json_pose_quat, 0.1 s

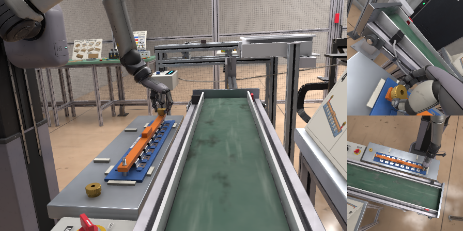R 453 4 892, 1 1 -100, 97 -25 1, 23, tips 12 20 104, 20 55 105, 5 55 105, -8 36 47. Base. Camera 656 -964 1138, -16 95 -26, 99 15 -5
{"arm": {"position": [0.453, 0.004, 0.892], "rotation": [0.001, -0.791, -0.612, -0.006], "gripper": 0.023, "thumb": [0.012, 0.020, 0.104], "index": [0.020, 0.055, 0.105], "middle": [0.005, 0.055, 0.105], "ring": [-0.008, 0.036, 0.047]}, "base": [0.000, 0.000, 0.000]}

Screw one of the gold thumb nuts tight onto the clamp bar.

{"arm": {"position": [0.452, 0.004, 0.891], "rotation": [0.001, -0.926, -0.377, -0.005], "gripper": 0.008, "thumb": [0.016, 0.038, 0.100], "index": [0.019, 0.050, 0.104], "middle": [0.005, 0.050, 0.103]}}
